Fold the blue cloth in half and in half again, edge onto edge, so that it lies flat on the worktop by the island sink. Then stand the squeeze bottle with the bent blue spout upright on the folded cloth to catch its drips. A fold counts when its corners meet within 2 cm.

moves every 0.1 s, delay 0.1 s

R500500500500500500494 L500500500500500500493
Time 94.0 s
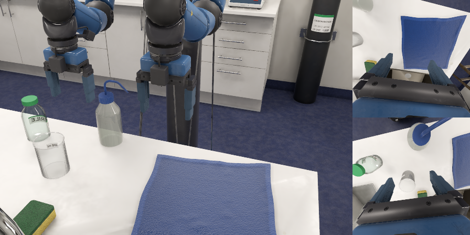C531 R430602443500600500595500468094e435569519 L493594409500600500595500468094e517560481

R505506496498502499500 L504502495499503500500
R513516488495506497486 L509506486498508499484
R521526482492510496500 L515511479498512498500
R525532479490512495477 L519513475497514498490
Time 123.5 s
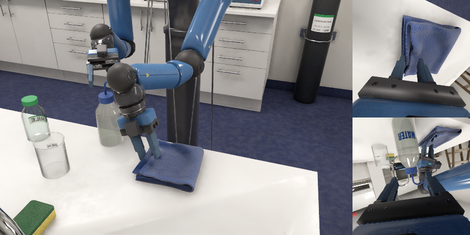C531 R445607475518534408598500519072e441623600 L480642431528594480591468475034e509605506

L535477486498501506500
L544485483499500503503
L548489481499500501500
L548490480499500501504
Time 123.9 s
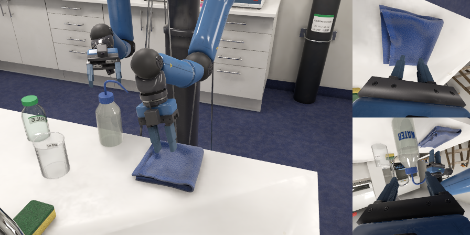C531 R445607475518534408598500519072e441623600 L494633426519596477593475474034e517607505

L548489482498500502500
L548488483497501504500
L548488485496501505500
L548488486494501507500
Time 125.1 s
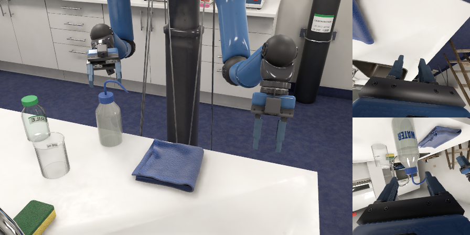C531 R445607475518534408598500519072e441623600 L553619408489589456596499473041e549609502

L500500500
hold
R500500499
R502503491
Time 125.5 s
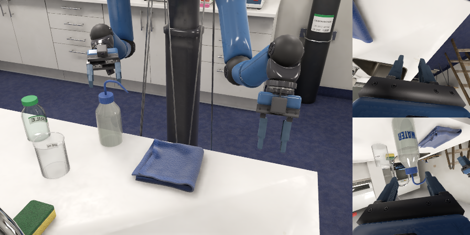C531 R445607475518534408598500519072e441623600 L554619408487588455596500473041e550608502

R504506482
R504508477
R504509475500500500491
R504509475
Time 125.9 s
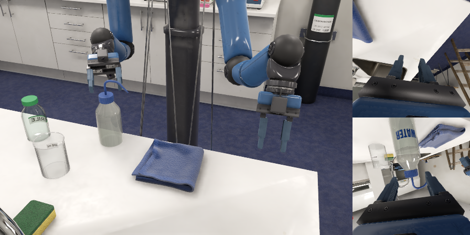C531 R446610468518534408598500519072e440624595 L554619408487588455596500473041e550608502

R505508477500500500488
R504505484
R502503491
hold
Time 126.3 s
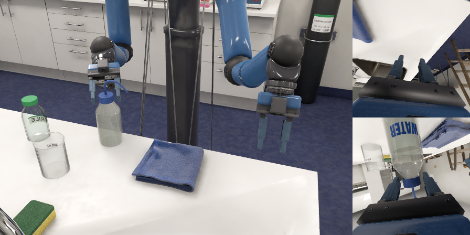C531 R448613459518534408598500519060e439624586 L554619408487588455596500473041e550608502

R500500499
R500500500500500500470
hold
hold
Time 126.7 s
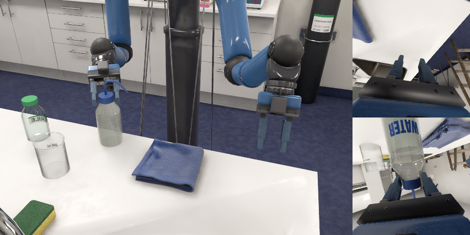C531 R448614457518534408598500519046e439624585 L554619408487588455596500473041e550608502

hold
R500499500
R500495500
R500489501
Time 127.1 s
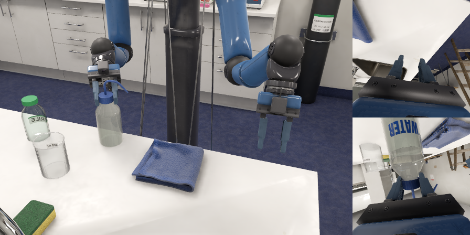C531 R448614457518535408598500519041e439624585 L554619408487588455596500473041e550608502

R500479501 L500499500
R500475500
R500482500
hold
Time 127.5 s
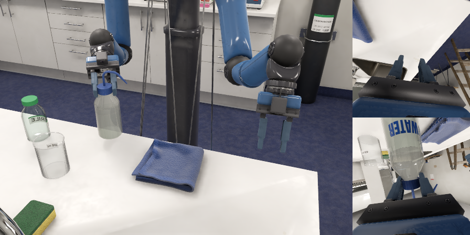C531 R448606458518535408598500519041e439624582 L554619408487588455596500473041e550608502

hold
hold
R508492496
R517485490
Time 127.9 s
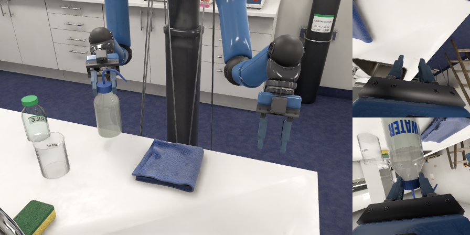C531 R448605457518535408598500519041e439624581 L554619408487588455596500473041e550608502

R526483483
R533486479
R537492477
R538497476
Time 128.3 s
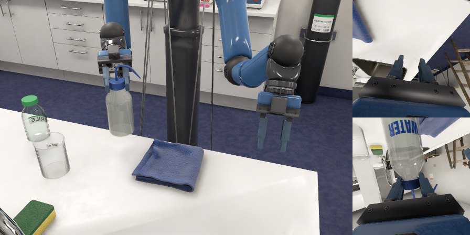C531 R461599449518534408598500519041e441623571 L554619408487588455596500473041e550608502

R538498476
R537498477
R537499477
R537500477
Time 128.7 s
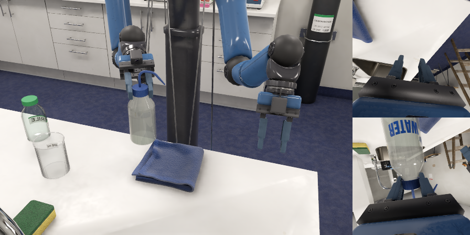C531 R477599438518534408598500519041e447620560 L554619408487588455596500473041e550608502

R535501478
R531504480
R523510486
R514516492
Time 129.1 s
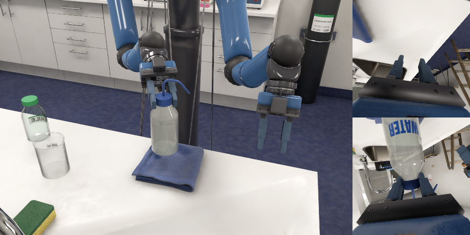C531 R492600428518534408598500519041e454615550 L554619408487589455596500473041e550608502

R506517497
R501514500
R499511501
R499508501
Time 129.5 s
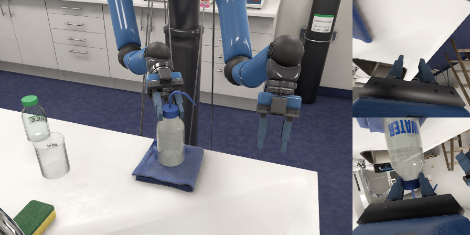C531 R495607427518534408598500519041e455615550 L554619408487588455596500473041e550608502

R500506501
R500504500500500500525
hold
hold
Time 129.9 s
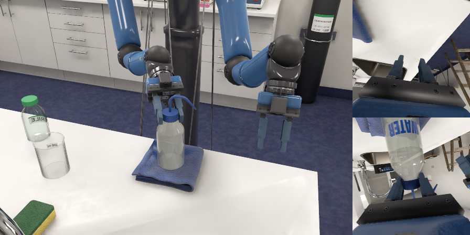C531 R495610427518534408598500519041e455615551 L554619408487588455596500473041e550608502

hold
hold
hold
R500500501
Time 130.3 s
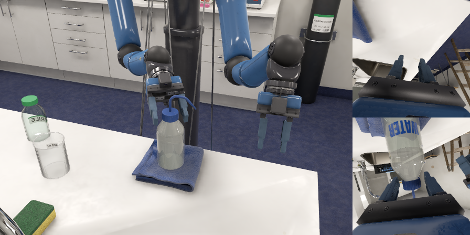C531 R495610427518534408598500519066e455615551 L554619408487588455596500473041e550608502

hold
hold
hold
R498497507500500500508
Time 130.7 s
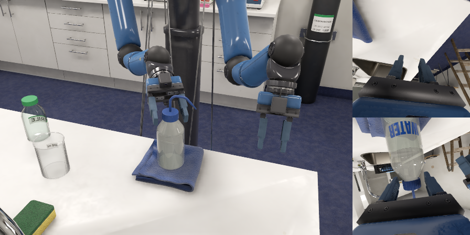C531 R495610427518534408598500519066e455615551 L554619408487588455596500473041e550608502

R497494515
R495491525
R493488533
R493486536
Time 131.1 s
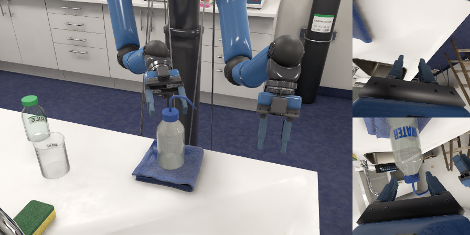C531 R493607435518534408598500519074e453617555 L554619408487588455596500473041e550608502

R494486535
R495489529
R496492522
R498495512
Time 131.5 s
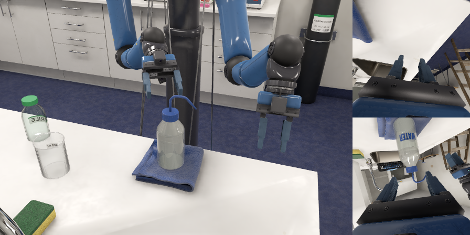C531 R490602449518534408598500519074e450621565 L554619408487588455596500473041e550608502

hold
hold
R500500500
hold
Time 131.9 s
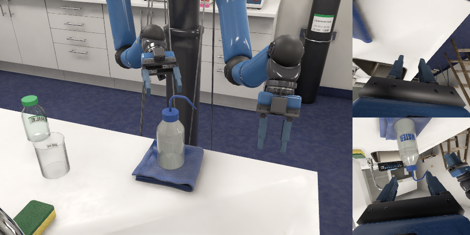C531 R490601451518534408598500519074e449621567 L554619408487588455596500473041e550608502

hold
hold
hold
hold
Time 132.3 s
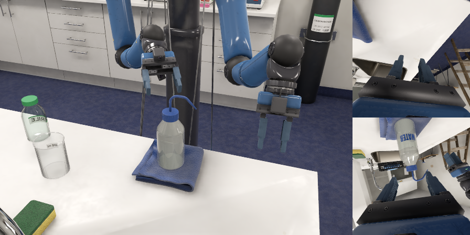C531 R490601451518534408598500519074e449621567 L554619408487588455596500473041e550608502

hold
hold
hold
hold
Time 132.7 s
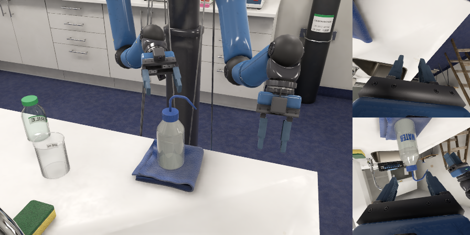C531 R490601451518534408598500519074e449621567 L554619408487588455596500473041e550608502

done
